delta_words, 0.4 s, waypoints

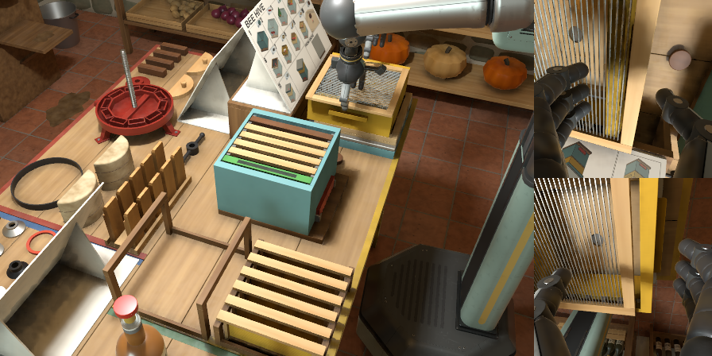R 328 857 1500, -7 98 -17, 37 18 91, 110, tips 0 -65 145, 23 63 147, 0 63 147, -23 63 147. L 236 884 1277, 10 97 22, -35 24 -90, 69, tips 0 44 145, 23 -43 147, 0 -43 147, -23 -43 147. Base. Camera 1084, 0 69 72, 100 1 0

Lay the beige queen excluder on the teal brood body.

R left 3 down 29 near 6 tipright 1 open 1t500500500i500500500m500500500r500500500 L right 10 down 16 away 25 tipaway 0 open 1t500500500i500500500m500499500r500500500 B500500500
